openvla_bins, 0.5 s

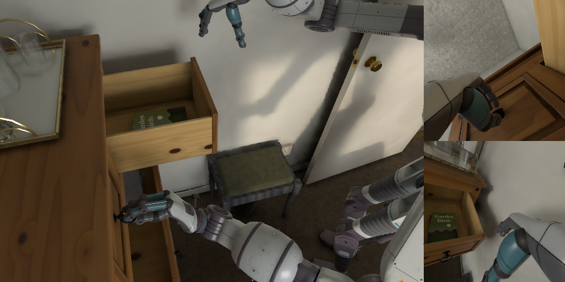R 33 -336 967, 0 65 76, -87 -38 32, 119, tips 21 -14 152, 30 130 154, 6 130 155. L -203 186 763, -96 17 -21, -5 66 75, 16, tips 21 -37 153, 29 -73 155, 6 -74 155. Camera 1063, 0 -65 -76

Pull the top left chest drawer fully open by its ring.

128 128 128 128 128 128 255 128 128 128 128 128 128 128 128 128 128 128 128 128 128 128 1 128 122 128 128 134 128 128 134 128
